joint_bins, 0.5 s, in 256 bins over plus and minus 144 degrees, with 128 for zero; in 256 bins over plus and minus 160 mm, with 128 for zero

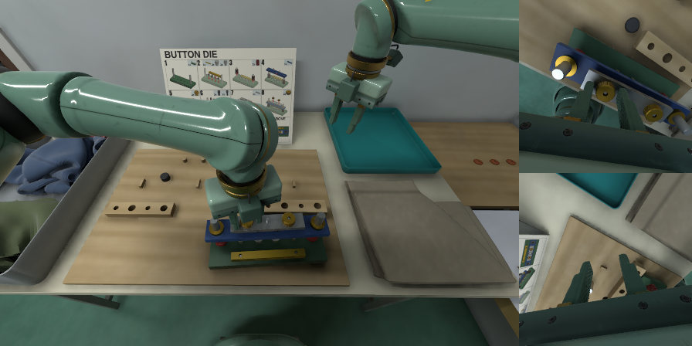R joints 119 32 -109 79 -104 101 -119, 579 -202 198, 0 0 -100, -74 -67 0, 39. L joints 104 18 -93 121 125 -105 -27, 356 24 138, 0 0 -100, 30 -95 0, 34. Torso joints 268. Base. Head 0 50. Camera 172 0 498, 64 0 -77, 0 -100 0

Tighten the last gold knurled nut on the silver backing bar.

128 128 128 128 128 128 128 92 138 127 119 128 127 141 178 79 128 128 128 128 128 128
